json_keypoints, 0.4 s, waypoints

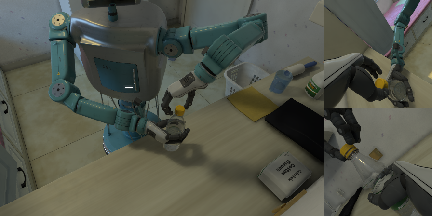R 416 349 942, -51 86 -2, 86 51 0, 17, tips 17 26 122, 21 64 123, 1 52 123. L 434 317 1057, 0 0 -100, -52 86 0, 39, tips 15 -19 124, 23 -74 125, 6 -73 125. Camera 915 351 1577, -67 -12 -74, -21 98 4
{"right": {"points": [477.2, 245.3, 944.1, 400.3, 339.3, 941.7, 432.4, 358.1, 941.7], "thumb": [17.3, 25.9, 122.0], "index": [21.3, 64.2, 123.0], "middle": [1.4, 51.8, 122.7]}, "left": {"points": [433.8, 317.0, 1176.8, 418.5, 342.0, 1056.7, 449.0, 291.5, 1056.8], "thumb": [15.1, -19.3, 124.0], "index": [23.4, -73.6, 125.1], "middle": [6.3, -73.1, 124.9]}}

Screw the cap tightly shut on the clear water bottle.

{"right": {"points": [477.3, 245.4, 943.9, 406.7, 343.1, 941.1, 426.1, 354.5, 941.0], "thumb": [19.3, 53.7, 113.1], "index": [21.4, 56.0, 121.4], "middle": [5.0, 42.0, 118.4]}, "left": {"points": [435.0, 312.7, 1176.8, 420.7, 335.8, 1056.9, 448.5, 289.8, 1056.7], "thumb": [15.1, -18.3, 124.0], "index": [23.4, -67.8, 125.1], "middle": [6.3, -66.6, 124.9]}}
